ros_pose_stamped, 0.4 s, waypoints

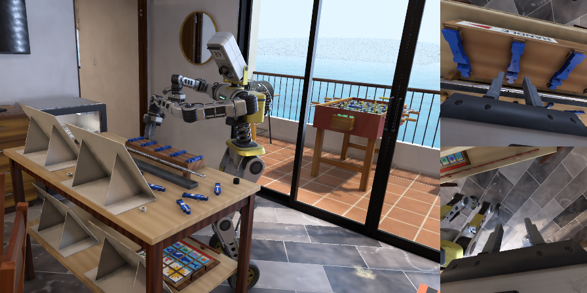R 299 -330 188, 0 0 -100, 51 -86 0, 46. L 513 -82 100, 25 14 -96, -45 89 2, 40. Base. Camera 782 1778 610, -34 -90 -29, -94 34 5
right_pose: {position: {x: 0.2991, y: -0.3302, z: 0.1879}, orientation: {x: 0.964, y: 0.264, z: 0.001, w: 0.001}}
right_gripper: {position: 0.0459}
left_pose: {position: {x: 0.5127, y: -0.0817, z: 0.0997}, orientation: {x: -0.230, y: 0.962, z: 0.041, w: 0.139}}
left_gripper: {position: 0.0398}
base: {forward: 0.0000, left: 0.0000, turn_left: 0.000}

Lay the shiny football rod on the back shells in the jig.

right_pose: {position: {x: 0.2993, y: -0.3298, z: 0.1880}, orientation: {x: 0.964, y: 0.264, z: 0.000, w: 0.001}}
left_pose: {position: {x: 0.5299, y: -0.0396, z: 0.1030}, orientation: {x: 0.011, y: 0.995, z: 0.049, w: 0.082}}
left_gripper: {position: 0.0399}
